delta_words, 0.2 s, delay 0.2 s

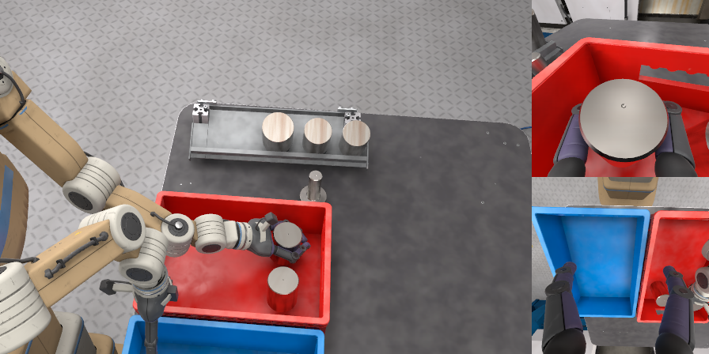R -173 1095 502, 0 100 0, 10 0 99, 126, tips 0 -74 146, 0 74 147. L 106 1259 779, 88 42 21, 22 1 -97, 0, tips 0 15 142, 0 -1 138. Camera 1329, 1 80 61, 100 -2 0

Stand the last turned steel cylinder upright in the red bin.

R left 1 L right 3 down 27 tipleft 2t500481491i500524486
